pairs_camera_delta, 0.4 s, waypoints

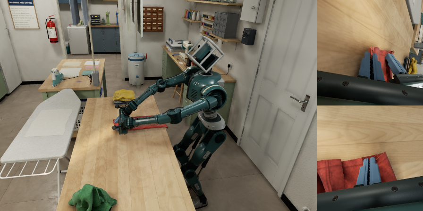R -329 122 1686, -66 56 49, -16 -75 64, 2. L -302 171 1589, -55 27 79, -9 -96 26, 3. Base. Camera 1790, 2 -89 -46

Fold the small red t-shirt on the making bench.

R: position x=+0 y=-1 z=+1 grip=+16 | L: position x=+0 y=+0 z=+0 rotation rx=+0.0 ry=+0.0 rz=-0.1 grip=-3 | base forward=-1 left=+0 turn_left=+0.0
